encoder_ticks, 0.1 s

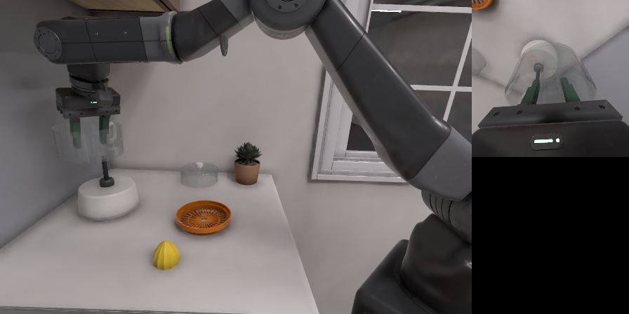R joints -40 56 36 -11 71 35, 701 406 217, 33 4 -94, -13 99 0, 45. Torso joints 531. Camera 58 527 370, 71 -64 -31, -66 -75 3
1590,2683,2461,1920,2861,2446,45,531

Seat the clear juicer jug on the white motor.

1628,2721,2353,1937,2916,2373,35,531
